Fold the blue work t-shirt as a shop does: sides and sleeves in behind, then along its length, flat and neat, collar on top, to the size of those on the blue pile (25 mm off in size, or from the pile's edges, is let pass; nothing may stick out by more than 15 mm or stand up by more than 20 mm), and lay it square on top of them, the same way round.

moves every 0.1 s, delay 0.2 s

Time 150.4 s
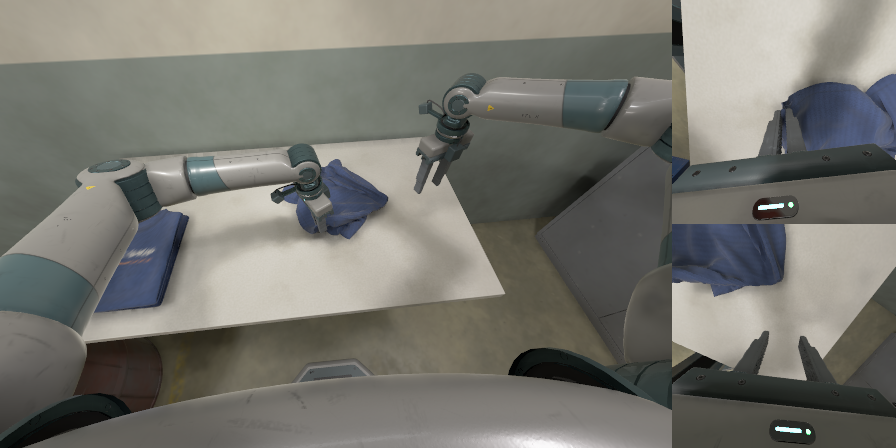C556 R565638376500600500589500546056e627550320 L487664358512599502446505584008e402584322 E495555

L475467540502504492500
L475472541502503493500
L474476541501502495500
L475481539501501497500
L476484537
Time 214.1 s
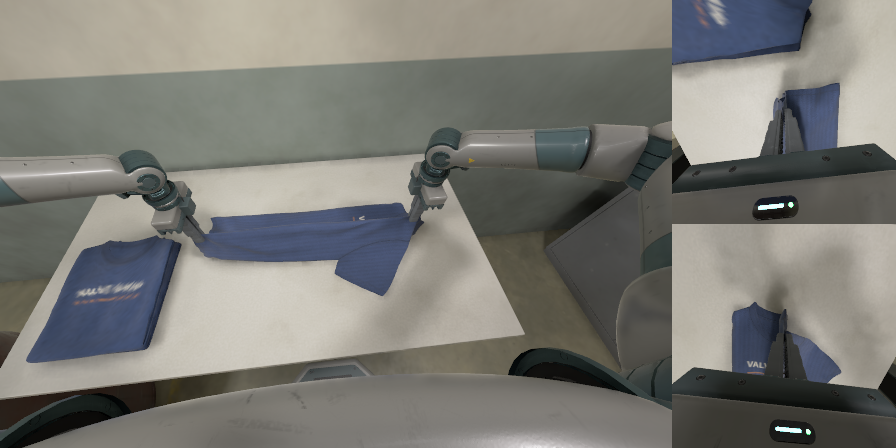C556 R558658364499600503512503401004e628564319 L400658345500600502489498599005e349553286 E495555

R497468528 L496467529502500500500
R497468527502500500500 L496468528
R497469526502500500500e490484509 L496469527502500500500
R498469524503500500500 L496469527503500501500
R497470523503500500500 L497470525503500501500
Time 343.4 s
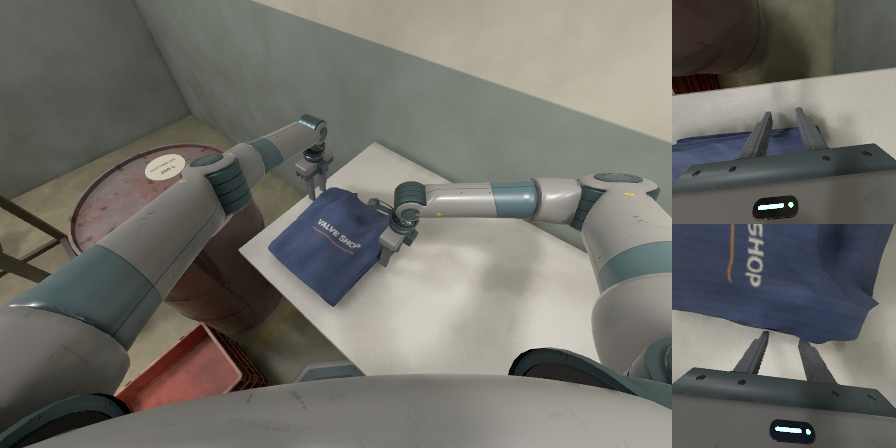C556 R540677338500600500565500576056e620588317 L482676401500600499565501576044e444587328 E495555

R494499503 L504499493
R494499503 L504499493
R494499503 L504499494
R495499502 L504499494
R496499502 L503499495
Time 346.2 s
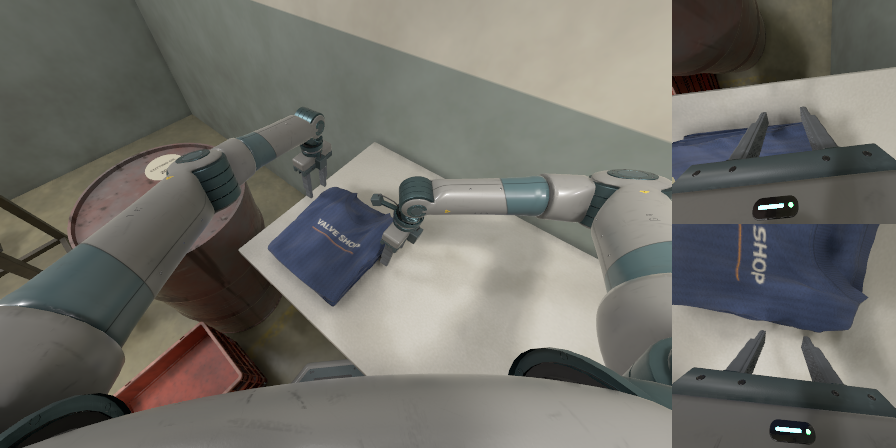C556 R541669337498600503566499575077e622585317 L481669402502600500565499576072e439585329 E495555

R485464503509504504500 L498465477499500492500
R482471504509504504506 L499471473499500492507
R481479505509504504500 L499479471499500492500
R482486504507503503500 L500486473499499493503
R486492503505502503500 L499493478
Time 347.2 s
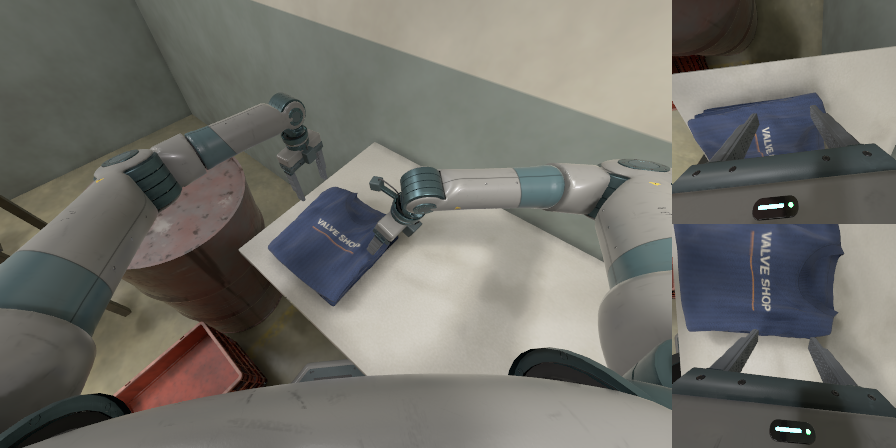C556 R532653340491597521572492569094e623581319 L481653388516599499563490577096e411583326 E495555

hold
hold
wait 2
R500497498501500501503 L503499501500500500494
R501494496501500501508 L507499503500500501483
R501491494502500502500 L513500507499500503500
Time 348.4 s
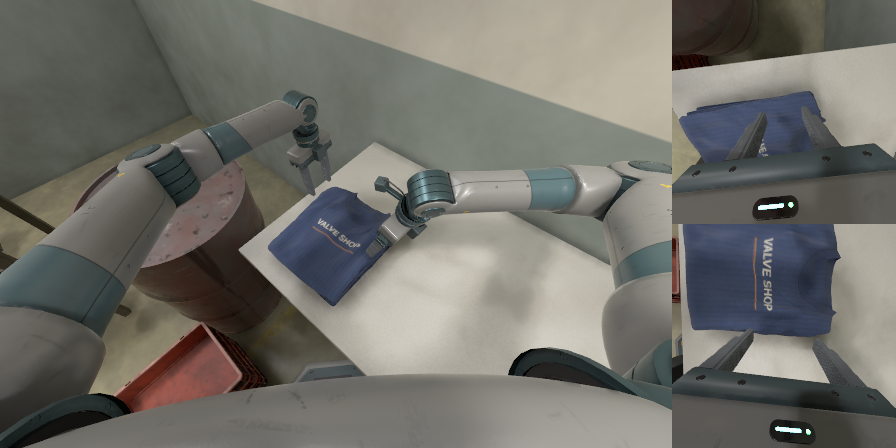C556 R533650338488596524572492569118e625581317 L487654391513599497564494577053e420582328 E495555

R503491486503500504500 L513524505499501505500
R503491485503500504504 L509526503500500504500
R503492485503500503500 L505526501
R502493485503500503500 L502524500
R502495488 L500520499
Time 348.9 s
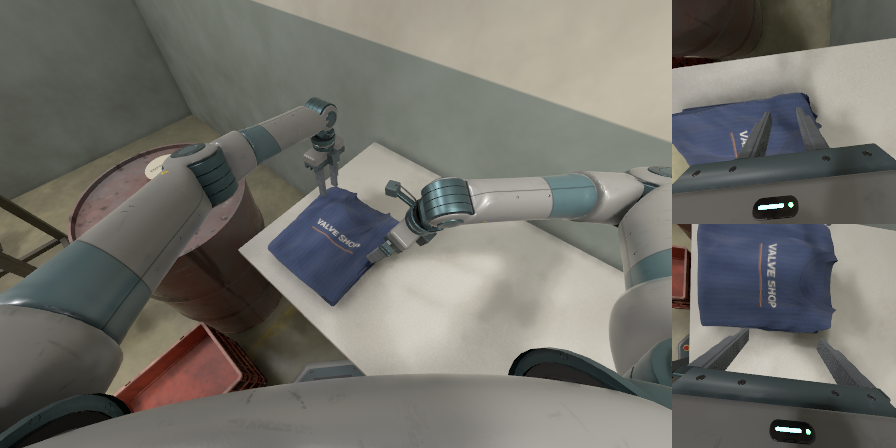C556 R534647333483594528573493568128e629580313 L493663395506600495565500576046e438583330 E495555

R501496490 L500516499
R500498493500500500500 L499510498
L499505499
L499501499500500500500
hold
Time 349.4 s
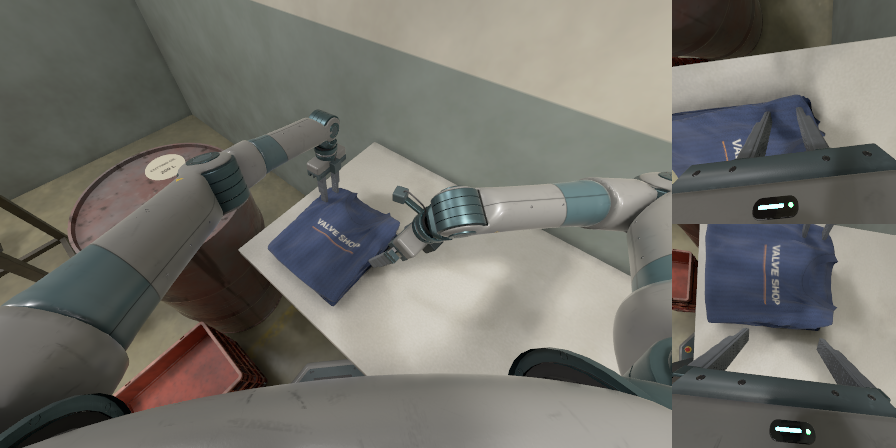C556 R535645330481593530573493568128e632581310 L494670395505600496565500576046e443586329 E495555

hold
hold
L499501498
L499504498
L499505498
L500504497
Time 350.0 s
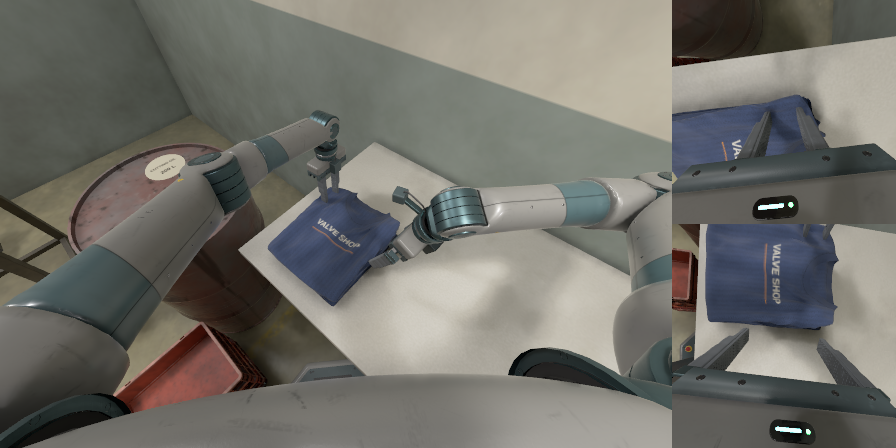C556 R535645329481594530573493568128e632581310 L494670395505600495565501576046e443587328 E495555

L501502497
L502501496
L503500495
L503500495
L504500494e503498501
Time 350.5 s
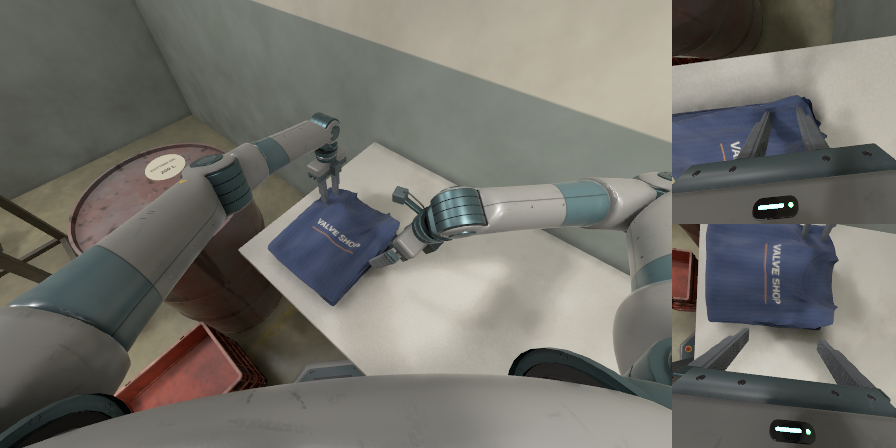C556 R535645329481594530573493568128e632581310 L494672395505600495565501576046e444587328 E495555

L504500494
L504499494
L503499494
L503499495
L503499495
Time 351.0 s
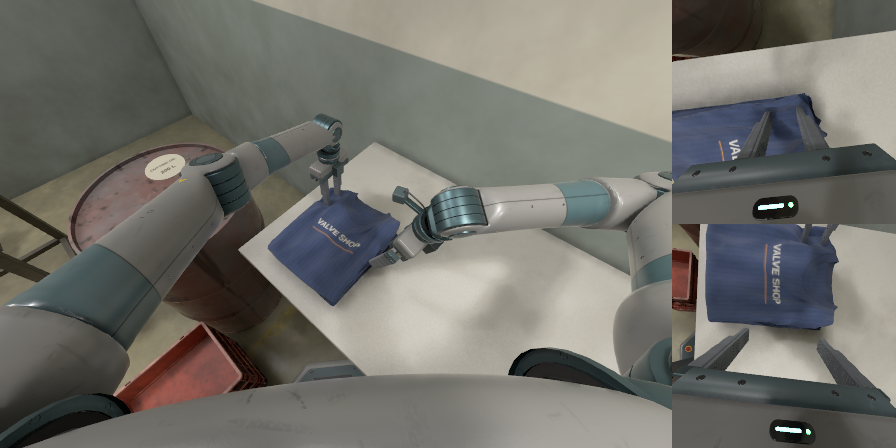C556 R535645329481594530573493568128e632580310 L496672393504600496565500576046e443587328 E495555

L503500495
hold
L501498497
L500495497
L500492498
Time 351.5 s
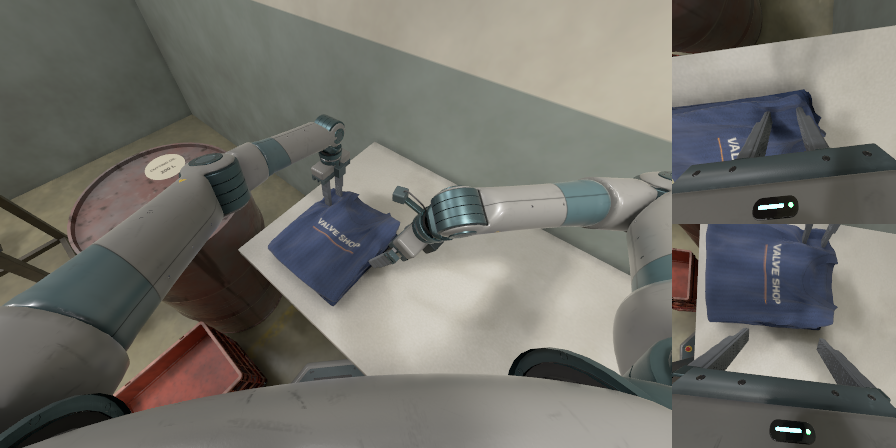C556 R535645329481594530573493568128e632580310 L497672392505600496565500576046e443587328 E495555

L499488498500500499503
L498482499
L496476499500500499514
R499499499 L493471498500500499500
L489468496500500498523
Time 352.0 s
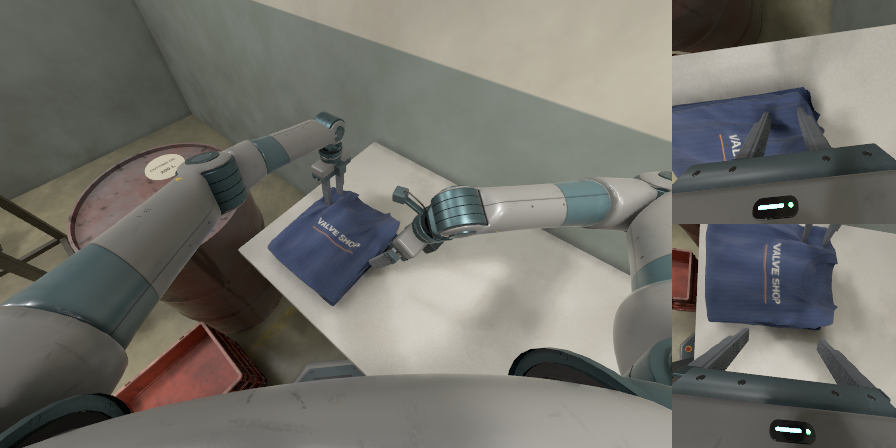C556 R535645329481594530573493568128e632580310 L497669392505600495565500576049e441586329 E495555

L481467494501500496500
L474468492502499494523
L467473490502499493500
L465479488502499493515
L468486489501500494500
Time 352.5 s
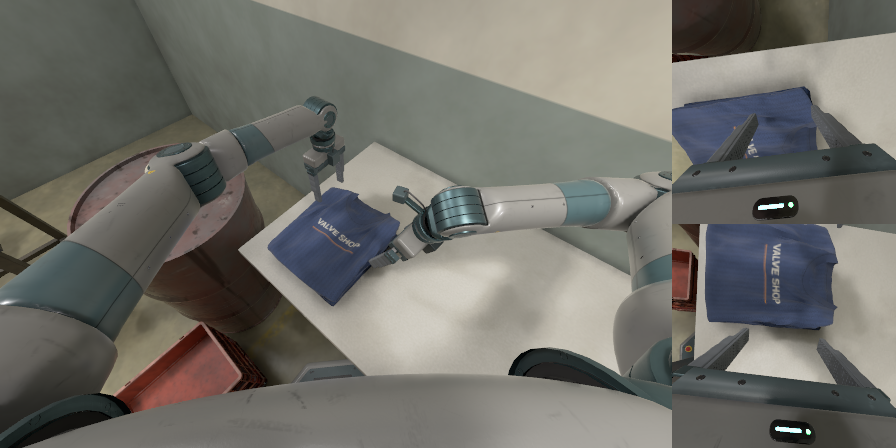C556 R535645329481594530573493568128e632580310 L493657391508600497565497576108e430582329 E495555

L473490490501500495506
R500499499 L481494493e477499494
L487496495500500498500
hold
hold
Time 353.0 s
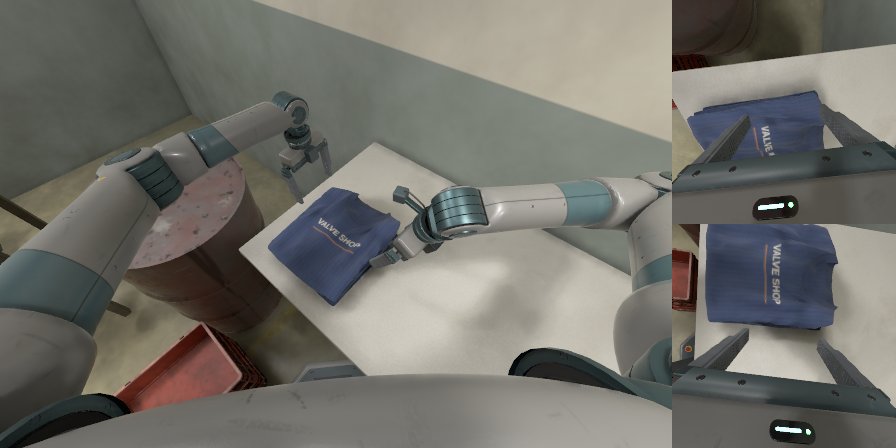C556 R535645329481594530573493568128e633580310 L482652387516599499563490577128e412583326 E495555

hold
hold
R500499503499500500493 L501499496500500500497
R501499508498500499477 L504498491499500501490
R503499517496500498500 L508498484
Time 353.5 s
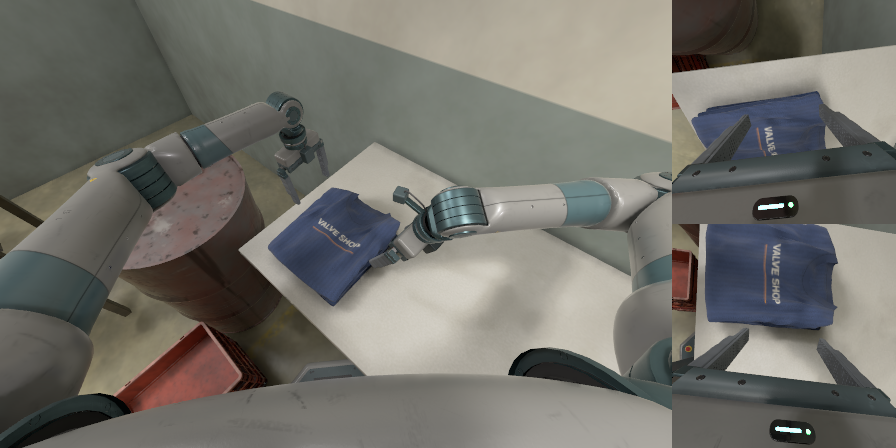C556 R535645329481594530573493568128e633580310 L480652387517599499563490577128e409582326 E495555

R504500524494500497477 L512498478499500502491
R506501532493500496500 L515498472498500503500
R507503538492500496476 L518499468498500504490
R508506541491500495500 L520500464498501504500
R508510542490500495478e485491517 L521503462497501504491
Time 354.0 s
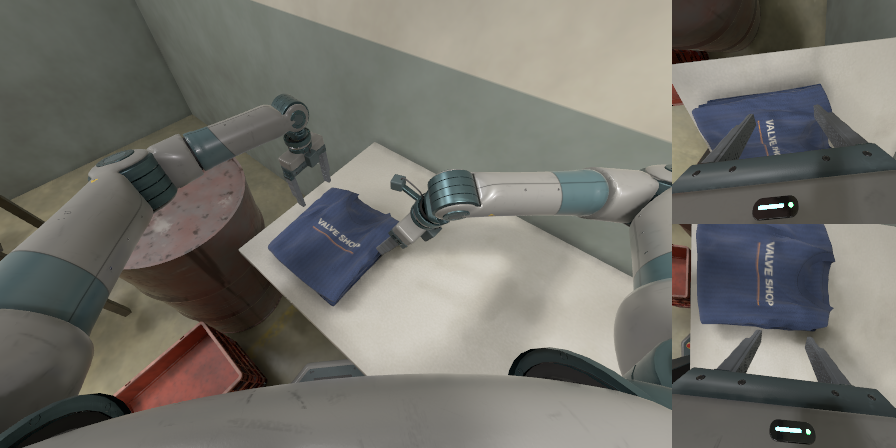C556 R537646336483596524573495568082e632578312 L483651381515599498563492577109e410583325 E495555

R507516540490500495500 L520507462497501504500
R506521537491500495494 L518511464497501503500
R505527531493500496500 L515517468498500503500
R504530524495500497500 L511522473
R503532515 L508525480499500501500
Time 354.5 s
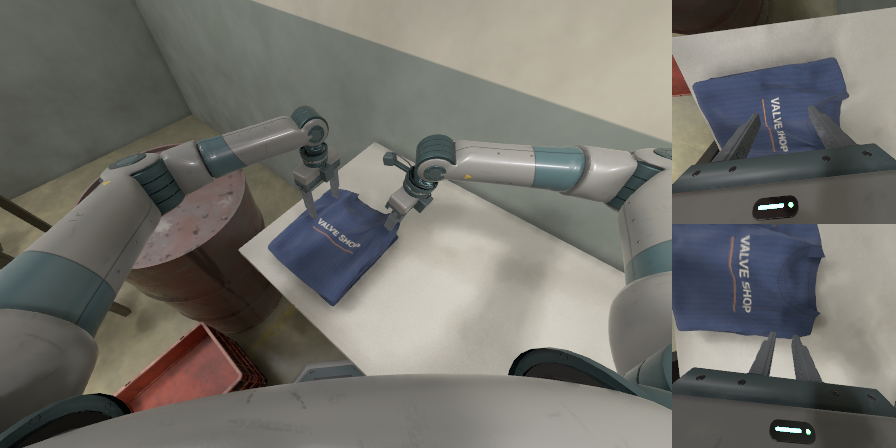C556 R540651353490599511572500569030e626575318 L491653367509599495565498576090e413585325 E495555

R501531509 L505526486499500500497
R500528504 L503523492e505510497
R500522502501500500500 L501519495
R499516500 L500514497
R499512499 L499510498
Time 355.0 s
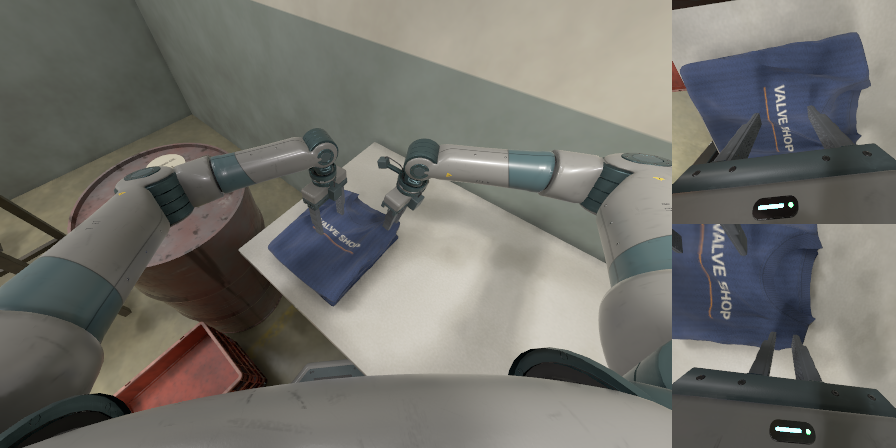C556 R541663359492600506572502569030e622580320 L495663360508599493564500576087e415591324 E495555

R499511499 L499509499
R499511499 L499509499
R499511499 L499508498
R499509500 L500507498
R498507500 L500505498
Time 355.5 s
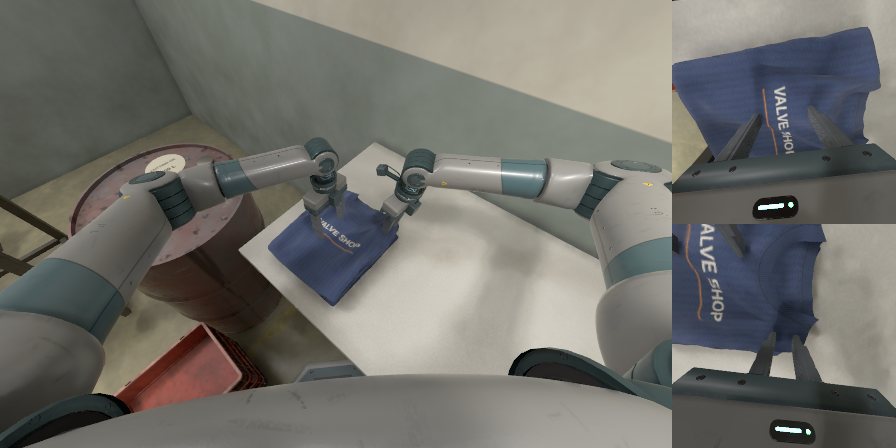C556 R541669360492599507572501569030e621583319 L495668360508599493564500576087e416593323 E495555

R498505501 L501504498
R497504501 L501503497
L502502497
hold
R498502501 L501501498
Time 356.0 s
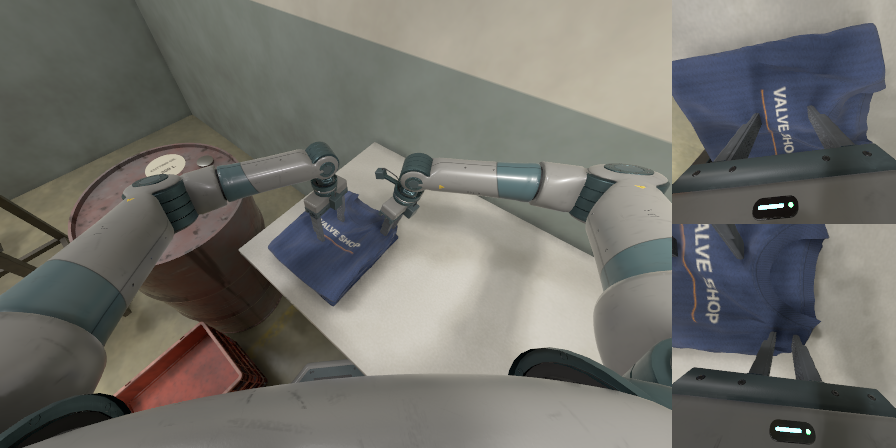C556 R541672360492599506572501569030e620584319 L496670359508599493564500576087e416595323 E495555

hold
hold
R498501500
hold
hold
R498500500 L500501498
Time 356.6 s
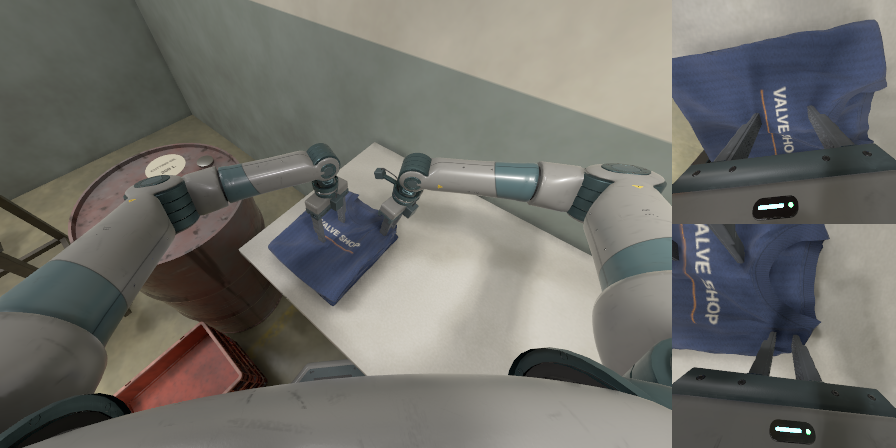C556 R540672361492600506572501569030e620585320 L496671359508599493564500576087e417595323 E495555

R498499500 L501502497
R498497500 L502503497
R499495500 L502503497
R499491500 L502503497
R499487499
R499481499 L501501496
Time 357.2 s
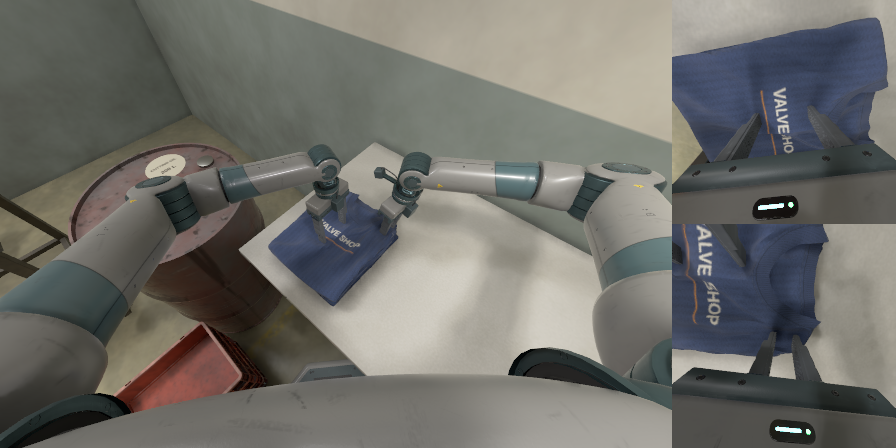C556 R540671361492599506572501569030e620584320 L497671359508599493564500577087e417595323 E495555

R500477498500500500503 L501498496
R500473498 L501494497
R500470496501500500511 L501489498
R499468493502500501500 L500482499
R499469489502500501513 L499476499500500500503
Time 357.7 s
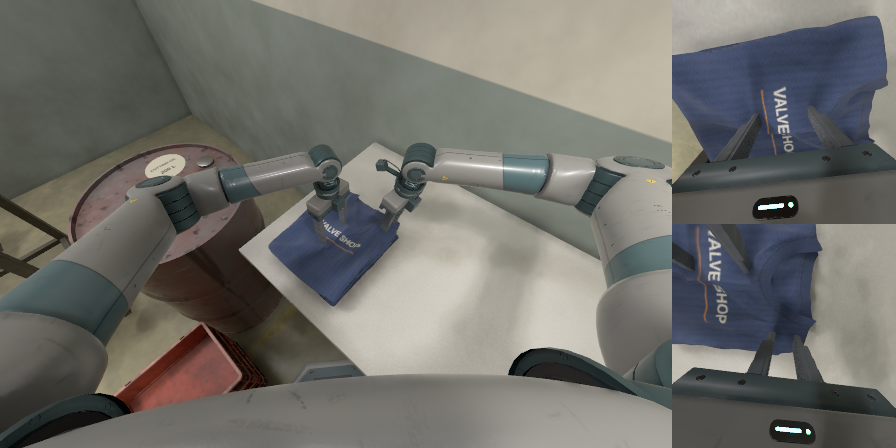C556 R540664361492599507572501569042e621581320 L497671358508599493564500576087e417595322 E495555

R499471485503500502500 L497470502
R500474481504500502517 L494468505501500500505
R499478478504500502500 L490468510501500499500
R500482476505499503517 L487469515501500498508
R499485475505499503500 L482472522501500497500
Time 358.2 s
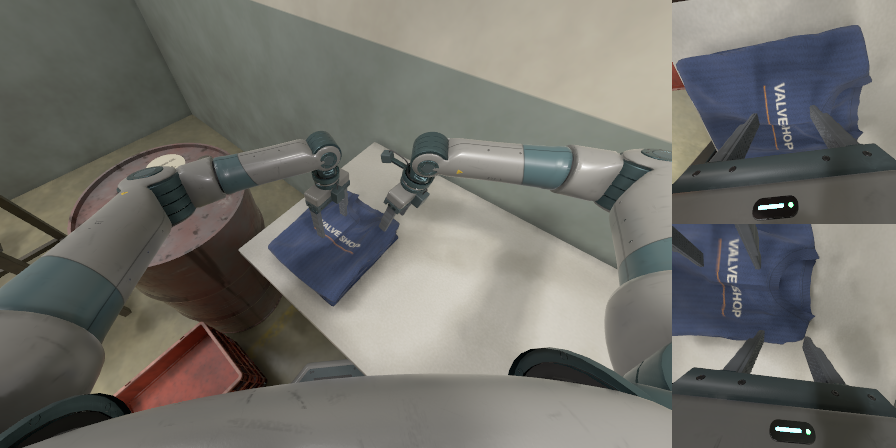C556 R540653356490599511572500569072e625576318 L496661359508600494564500576095e416591324 E495555

R500489474505500503515 L478476527502500497509
R499491474505500503500 L475482530502500496500
R499493474505500503513 L473486533502500496508
R499495476505500503500 L473490533502499496500
R500496478504500502508 L474493532502499497506
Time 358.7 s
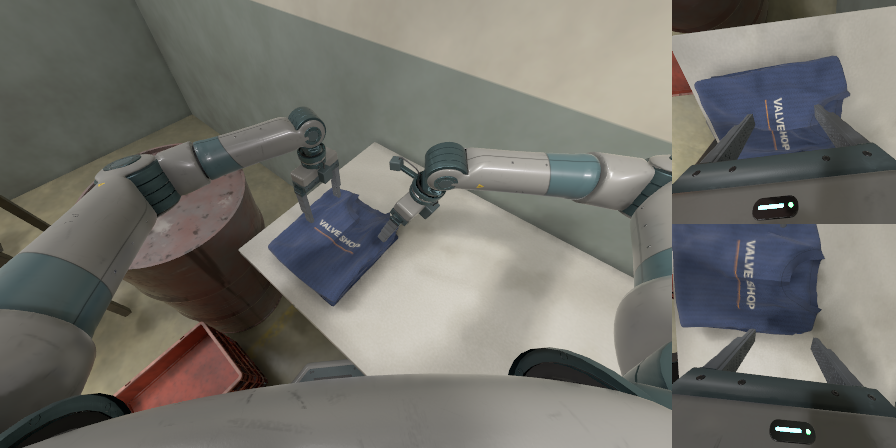C556 R541648347486597518572498569116e631575313 L489652369512599496564496576120e410585325 E495555

R500498481504500502500 L476495529503499497500
R500499484503500502503 L480496525
R499499488 L483497520502500498500
R499499491 L487498514
L492499508501500499500
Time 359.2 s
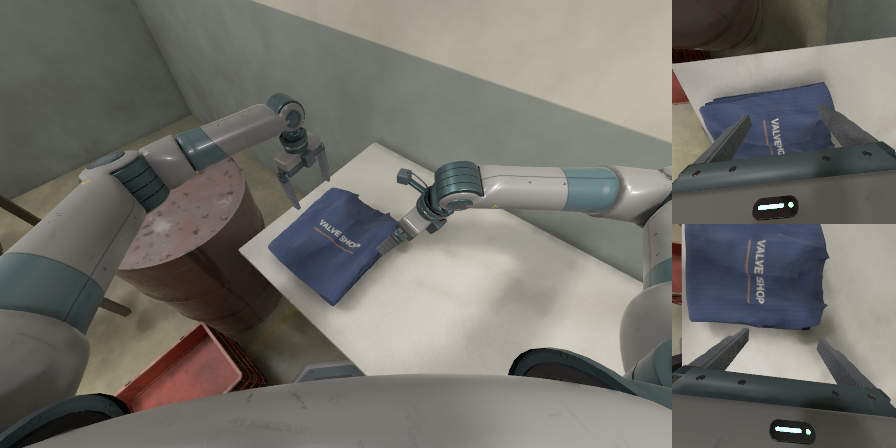C556 R541647339483596523572496569128e635576309 L480649381516599498564491577126e406583324 E495555

hold
hold
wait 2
R504496498499500499500 L496495498
R509492497498499498500 L492491498
R515488496496499498500e508484496 L488485498501500500500
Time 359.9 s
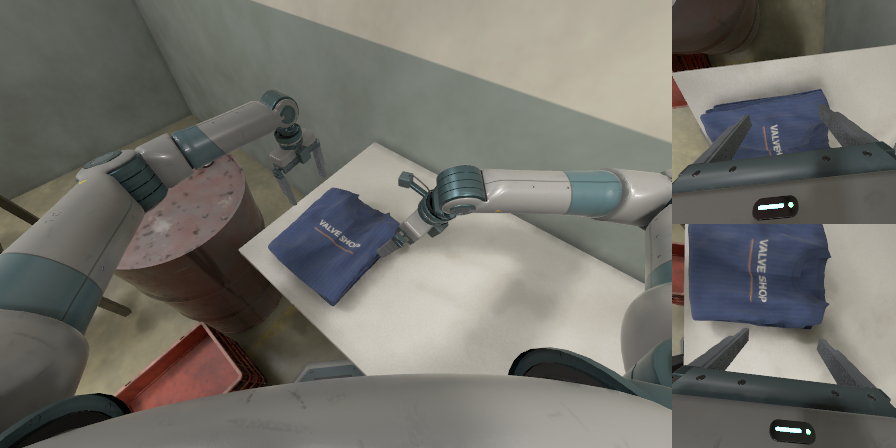C556 R541647338482596524572496569128e636577308 L478649384517599499563490577126e406582324 E495555

R518485495495499497500 L485482497501500501500e489488500
R521483495494500497500 L483479497
R523481495494500496500 L481478497501500501500
R525480495493500496500 L480477497501500501500
R526480494493499495500 L480476498
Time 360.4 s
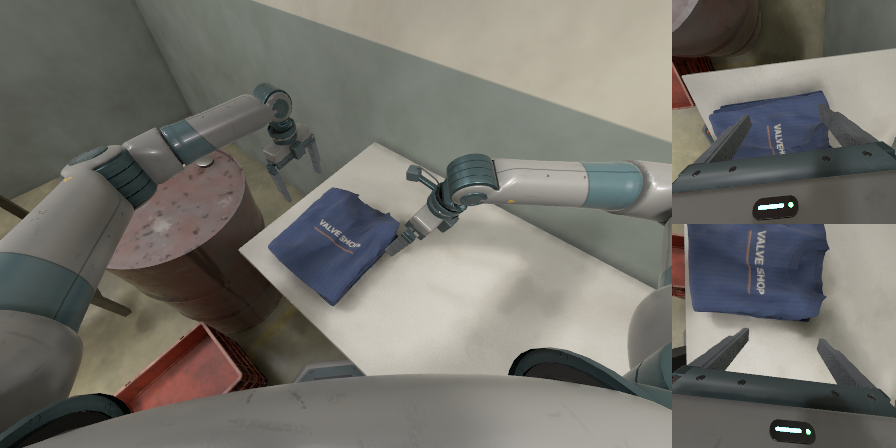C556 R546643336485597519572498570128e639571306 L474644383516599500563490577126e402579324 E495555

R526480494492499495500 L480475497501500501500
R525480494493499495500 L480476497
R523481495495500497500 L481477497
R521482495497500498500 L482478498
R519484496 L485481497
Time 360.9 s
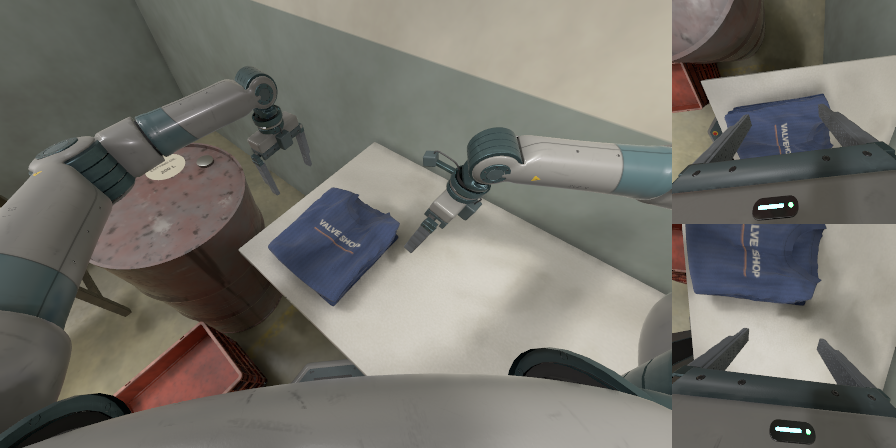C556 R557635335490599509571500570128e644564302 L466635383515599501564490576126e395574322 E495555

R516486497 L487484497
R511490497 L491489498
hold
L497497499
hold
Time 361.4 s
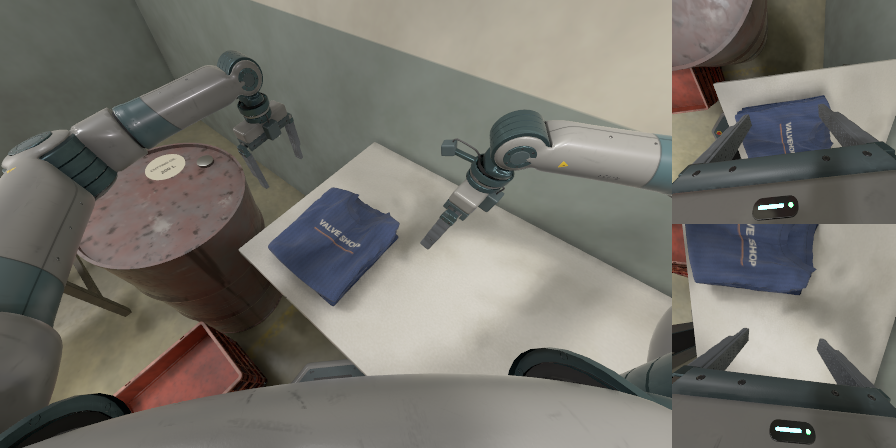C556 R564629334492599507571501570128e648560297 L461628382515599501564489576126e391571321 E495555

hold
R499499499
hold
hold
hold
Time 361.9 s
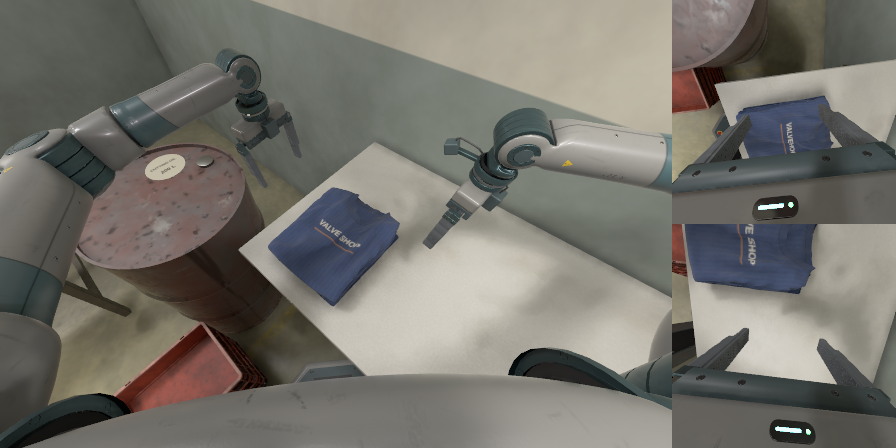C556 R565629334492599506571501570128e648560296 L460628382515599501564490576126e390570321 E495555

hold
hold
hold
hold
hold
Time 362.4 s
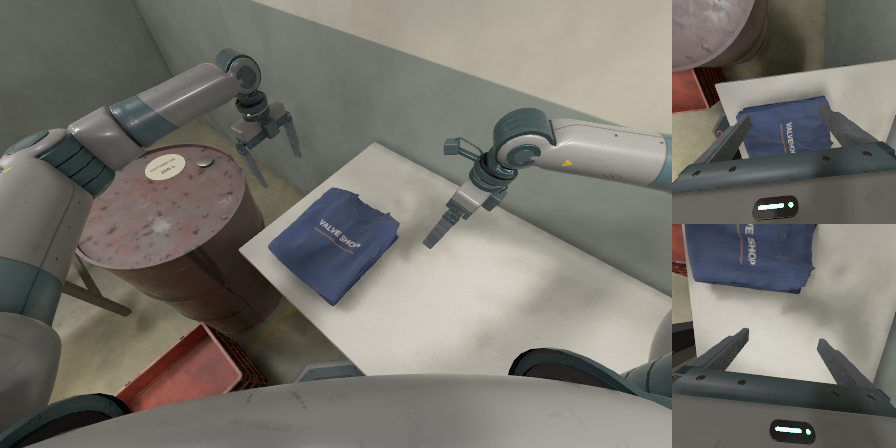C556 R565629334492599507571501570128e648560296 L460628382515599501564490576126e390570321 E495555

done
